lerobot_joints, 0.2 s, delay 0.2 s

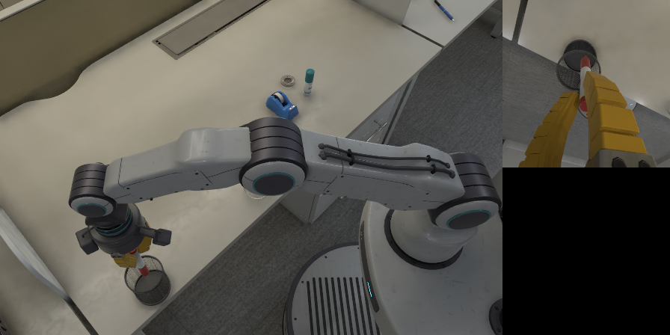R joints -3 62 49 69 3, 634 33 172, 0 0 -100, 0 -100 0, 14. Torso joints 505. Camera 404 344 940, 0 -56 -83, -100 1 0
{"j1.pos": -3.3, "j2.pos": 62.1, "j3.pos": 48.9, "j4.pos": 68.8, "j5.pos": 3.4, "grip.pos": 14, "t1.pos": 505.0}

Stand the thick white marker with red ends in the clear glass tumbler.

{"j1.pos": -0.2, "j2.pos": 50.7, "j3.pos": 60.6, "j4.pos": 68.7, "j5.pos": 0.4, "grip.pos": 10, "t1.pos": 505.0}
